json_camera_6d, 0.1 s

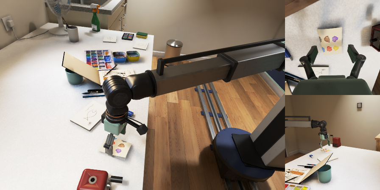R -95 169 604, -11 79 61, -36 54 -76, 86. Camera 564, 9 -77 -63
{"arm": {"position": [-0.095, 0.169, 0.604], "rotation": [0.925, 0.302, -0.230, -0.365, 0.539, -0.759], "gripper": 0.086}}

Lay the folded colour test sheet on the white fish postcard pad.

{"arm": {"position": [-0.099, 0.181, 0.618], "rotation": [0.939, 0.279, -0.199, -0.327, 0.554, -0.766], "gripper": 0.086}}
